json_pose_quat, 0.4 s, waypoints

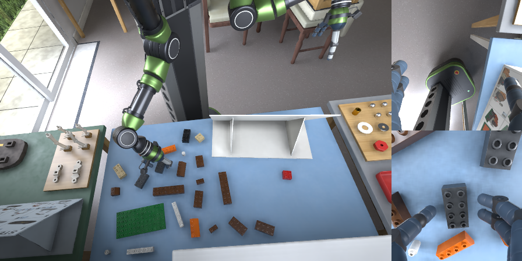R 223 -365 27, 0 0 -100, -79 -61 0, 56, tips 0 -37 145, 12 36 146, -12 36 147. L 328 441 252, 0 0 -100, 82 -58 0, 126, tips 0 75 145, 12 -74 147, -12 -74 147. Base. Camera 634 -374 863, -46 24 -86, 60 79 -10
{"right": {"position": [0.223, -0.365, 0.027], "rotation": [0.001, 0.898, -0.440, -0.001], "gripper": 0.056, "thumb": [0.000, -0.037, 0.145], "index": [0.012, 0.036, 0.146], "middle": [-0.012, 0.036, 0.147]}, "left": {"position": [0.328, 0.441, 0.252], "rotation": [0.001, 0.888, 0.460, 0.000], "gripper": 0.126, "thumb": [0.000, 0.075, 0.145], "index": [0.012, -0.074, 0.147], "middle": [-0.012, -0.074, 0.147]}, "base": [0.000, 0.000, 0.000]}

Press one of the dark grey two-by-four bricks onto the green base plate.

{"right": {"position": [0.221, -0.364, 0.018], "gripper": 0.057, "index": [0.012, 0.037, 0.147], "middle": [-0.012, 0.037, 0.147]}}
